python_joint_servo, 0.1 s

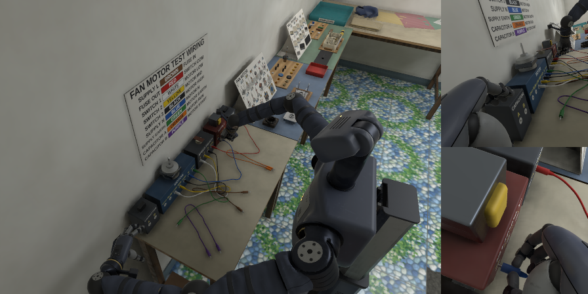R joints 84 58 -117 72 -111 50 -42, 605 -498 43, 43 30 -86, -12 -92 -38, 0, tips 18 35 107, 19 55 109, 7 45 63, -10 43 56, -22 42 51. L joints 64 31 -56 28 132 -85 -75, 637 242 153, -16 -58 -80, -44 76 -47, 96, tips 15 12 123, 21 -106 124, 4 -106 125, -13 -107 122, -28 -104 102. Torso joints 733. Camera 188 613 1166, 25 -66 -70, -93 -37 1
right.servo_j([1.466, 1.009, -2.048, 1.253, -1.933, 0.874, -0.726])
right.gripper.move(0.000)
right.move_thumb(0.018, 0.035, 0.107)
right.move_index(0.019, 0.055, 0.109)
right.move_middle(0.007, 0.045, 0.063)
right.move_ring(-0.010, 0.043, 0.056)
right.move_little(-0.022, 0.042, 0.051)
left.servo_j([1.120, 0.549, -0.970, 0.495, 2.299, -1.485, -1.309])
left.gripper.move(0.096)
left.move_thumb(0.015, 0.012, 0.123)
left.move_index(0.021, -0.106, 0.124)
left.move_middle(0.004, -0.106, 0.125)
left.move_ring(-0.013, -0.107, 0.122)
left.move_little(-0.028, -0.104, 0.102)
torso.move(0.733)

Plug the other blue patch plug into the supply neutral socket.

right.servo_j([1.458, 0.989, -2.042, 1.218, -1.915, 0.869, -0.746])
right.move_thumb(0.021, 0.056, 0.093)
right.move_index(0.024, 0.035, 0.093)
right.move_ring(-0.010, 0.044, 0.056)
right.move_little(-0.021, 0.042, 0.051)
left.servo_j([1.126, 0.539, -0.972, 0.475, 2.298, -1.492, -1.316])
